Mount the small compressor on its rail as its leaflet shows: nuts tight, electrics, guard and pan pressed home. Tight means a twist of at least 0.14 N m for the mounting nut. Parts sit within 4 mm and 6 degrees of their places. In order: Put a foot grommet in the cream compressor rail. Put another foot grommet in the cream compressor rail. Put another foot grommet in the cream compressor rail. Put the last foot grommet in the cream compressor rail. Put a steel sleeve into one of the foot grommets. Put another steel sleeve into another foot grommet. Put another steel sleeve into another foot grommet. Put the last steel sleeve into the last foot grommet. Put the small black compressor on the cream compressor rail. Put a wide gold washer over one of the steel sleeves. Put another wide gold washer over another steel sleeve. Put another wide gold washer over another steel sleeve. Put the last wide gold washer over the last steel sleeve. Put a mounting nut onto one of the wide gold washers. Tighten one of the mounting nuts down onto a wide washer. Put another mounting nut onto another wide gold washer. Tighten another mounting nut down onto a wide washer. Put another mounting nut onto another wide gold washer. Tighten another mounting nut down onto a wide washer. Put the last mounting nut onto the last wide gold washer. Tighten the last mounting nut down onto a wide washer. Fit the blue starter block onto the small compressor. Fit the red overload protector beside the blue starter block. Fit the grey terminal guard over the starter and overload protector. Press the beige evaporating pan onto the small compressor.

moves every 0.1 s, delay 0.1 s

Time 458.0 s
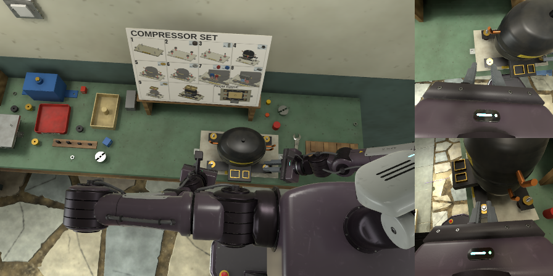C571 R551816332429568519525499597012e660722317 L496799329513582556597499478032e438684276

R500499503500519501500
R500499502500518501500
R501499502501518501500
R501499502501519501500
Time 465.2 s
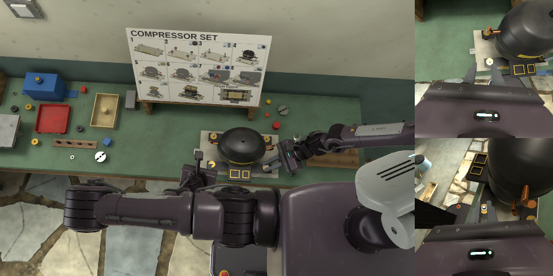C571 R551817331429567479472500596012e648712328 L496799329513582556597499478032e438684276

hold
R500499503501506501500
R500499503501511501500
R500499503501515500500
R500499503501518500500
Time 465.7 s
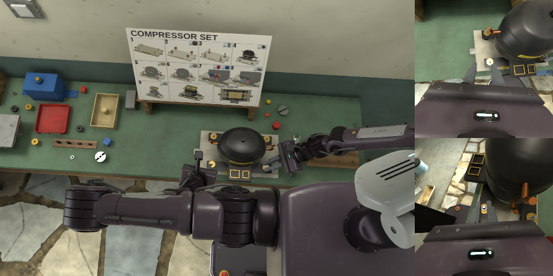C571 R551817332427567487483500599012e653714326 L496799329513582556597499478032e438684276

R500499503501519500500
R500499503501519501500
R500499503501519501500
R501499503501518500500
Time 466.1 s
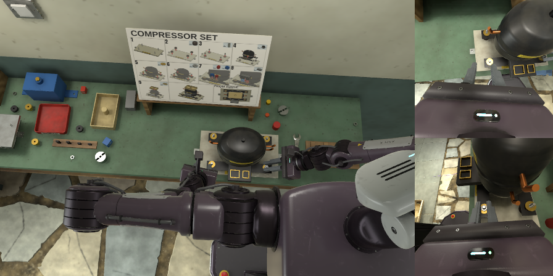C571 R551817332426567509512500599012e658719319 L496799329513582556597499478032e438684276

R501499503501518500500
R501499503500519501500
R501499503500519501500
R500499503501518500500
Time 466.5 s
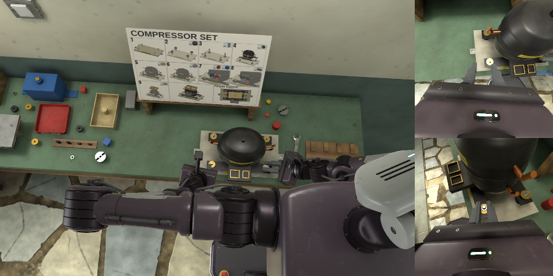C571 R551817333432567529539500592012e660725313 L496799329513582556597499478032e438684276

R501499503501518500500
R501499502500519501500
R501499502500519501500
R501499502501518501500
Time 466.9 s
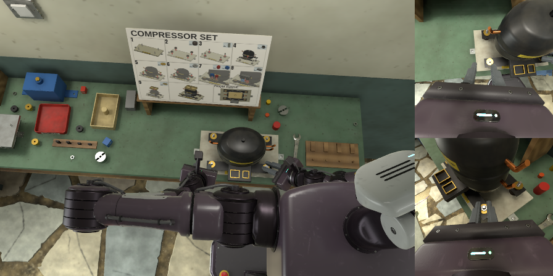C571 R552817333443567547563499577012e658732307 L496799329513582556597499478032e438684276

R501499502501518501500
R501499502500518501500e482515493
R500499502500518500500
R500499502500518500500
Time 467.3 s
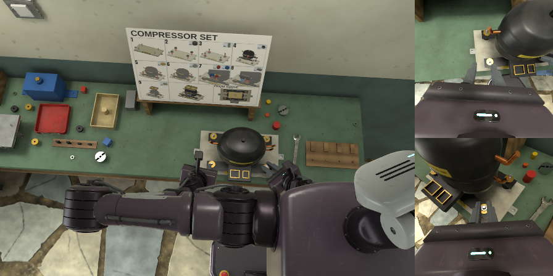C571 R552817333458567561582499557012e650739303 L496799329513582556597499478032e438684276

R500499502501518501500
R500499501501518501500
R500499501500518501500
R500499501500518501500
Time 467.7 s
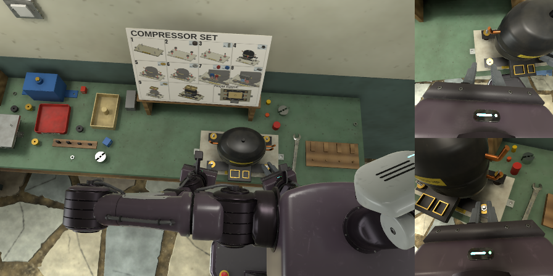C571 R553817334477567570595499532012e639744300 L496799329513582556597499478032e438684276

R500499501501518501500
R500499501501518501500
R500499501501518501500
R500499501501517501500
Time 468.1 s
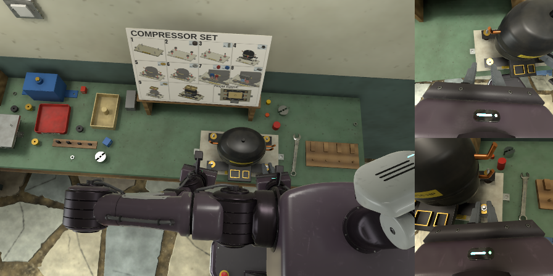C571 R553817334498567574600499503012e625748296 L496799329513582556597499478032e438684276

R500499501500515501500
R500499501500512501500
R499499501501506501500
hold
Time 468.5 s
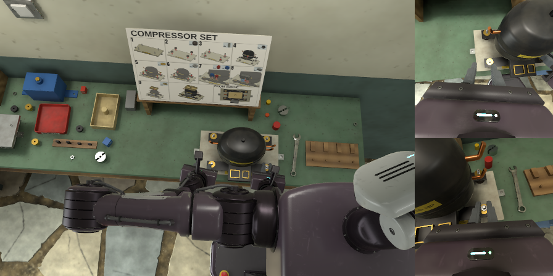C571 R553817334514567573598499482012e615748294 L496799329513582556597499478032e438685276

hold
R499499501500499501509
hold
R499499501501500500500
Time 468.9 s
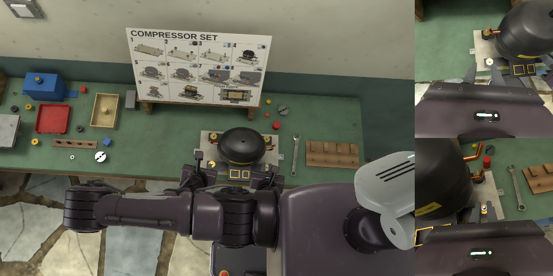C571 R553817334514567573598500482012e615748294 L496799329513582556597499478032e438685276

hold
hold
hold
R501499498500498500500
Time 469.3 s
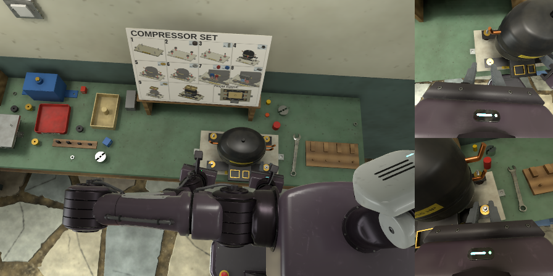C571 R553817334514567573598500481021e615748294 L496799329513582556597499478032e438685276

R501499498500494500500
R500499499500490500500
R500499500501486500500
R500499500501483501500
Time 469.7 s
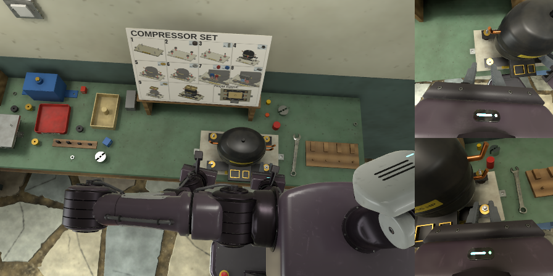C571 R553817334506567574600499492021e622748296 L496799329513582556597499478032e438684276

R500499499500482501500
R500499499500482500500
R500499499500481500500
R500499499500481500500
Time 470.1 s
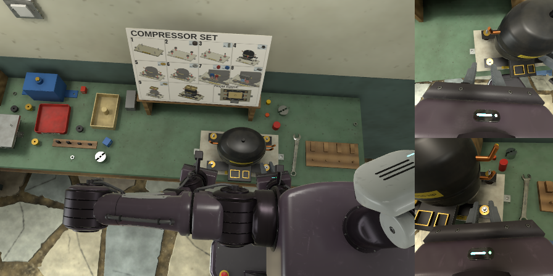C571 R552817334486567573598499520021e637745299 L496799329513582556597499478032e438684276

R500500499500482500500
R499500499500482500500
R500499498500481501500
R500499498500481501500
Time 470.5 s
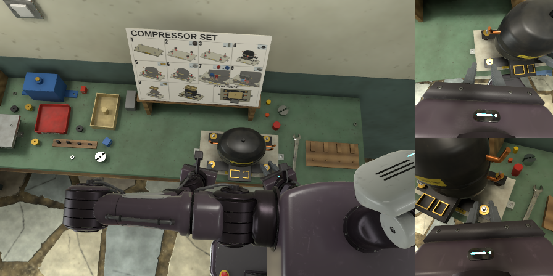C571 R552817334466567566588499547021e649740302 L496799329513582556597499478032e438684276

R500500499500482500500
R500500499499482500500
R500500499499482500500
R500499499500482500500
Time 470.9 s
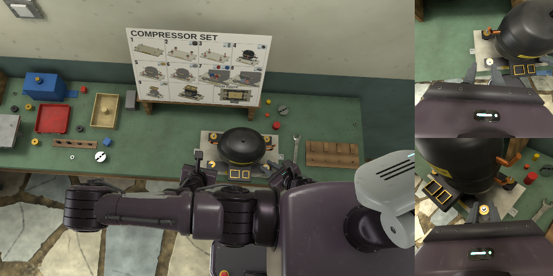C571 R552817334450567555574499567021e655735306 L496799329513582556597499478032e438684276

R501499498500482500500
R500499498500482500500
R500500498500481500500
R501500498500481500500
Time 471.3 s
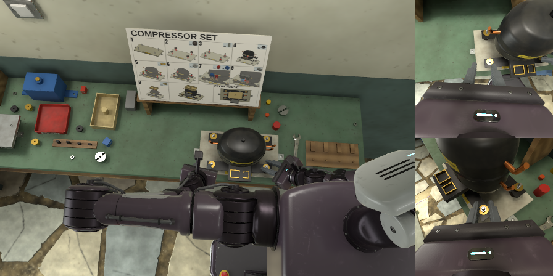C571 R551817333436567537549499587021e660727312 L496799329513582556597499478032e438684276

R501499499500482500500
R500499499500482500500
R500500498500482500500
R501500498500482500500
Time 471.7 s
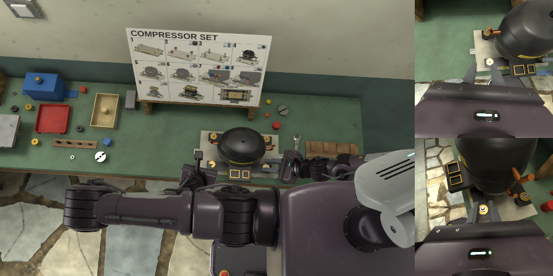C571 R551817333428567518523499597021e659721318 L496799329513582556597499478032e438684276

R501499498500482500500
R500499498499482500500
R501500499500482500500
R501499499500482500500
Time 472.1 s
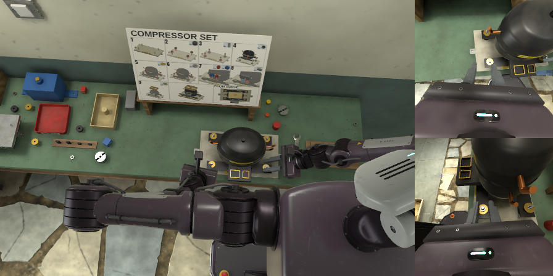C571 R551817333426567499498499600021e656717322 L496799329513582556597499478032e438684276

R501499499500484500500
R501499499500488500500
R501499499501494499500
hold
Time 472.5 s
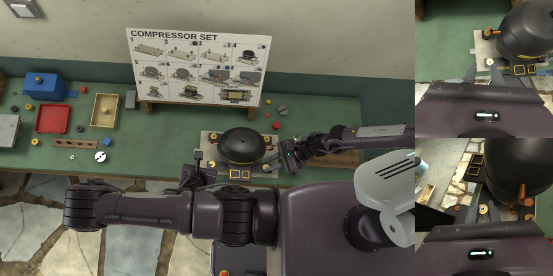C571 R551817332428567481474500596021e650713328 L496799329513582556597499478032e438684276

R501499500500500500500
hold
hold
hold
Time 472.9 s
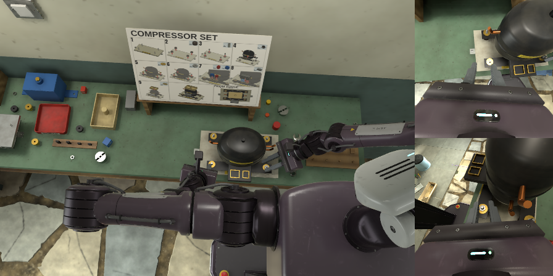C571 R551817332429567480473500596021e649713328 L496799329513582556597499478032e438684276

hold
R501500499501500500497
hold
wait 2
R501499501500500501497
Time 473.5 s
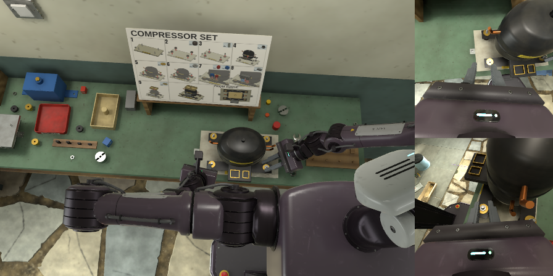C571 R551817332429568480473499596018e649713328 L496799329513582556597499478032e438684276

hold
R501499502500501500497
hold
R500499503501500500497
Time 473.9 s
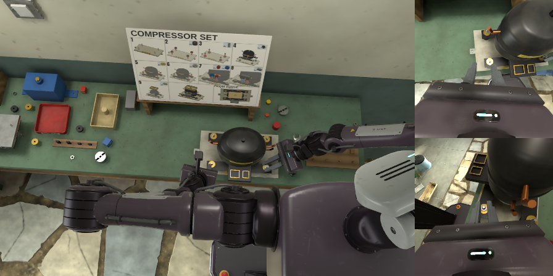C571 R551817332429567480473500596013e649713328 L496799329513582556597499478032e438684276

hold
R500499503501501500497
hold
R500499504501503501500
R500499504501508501500
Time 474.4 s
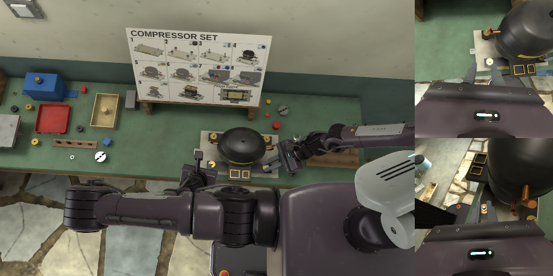C571 R551817331429567480473501596012e650713327 L496799329513582556597499478032e438684276

R500499504502513500500
R500499504501517500500e512506491
R500499504501519500500
R500499504501519500500
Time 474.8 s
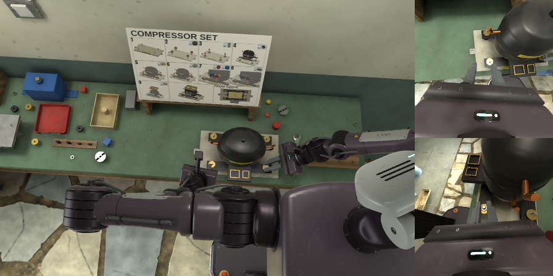C571 R551817332426567495493500600012e655716323 L496799329513582556597499478032e438684276

R500499504501519501500
R500499504501519501500
R500499504501519501500
R500499503501519501500
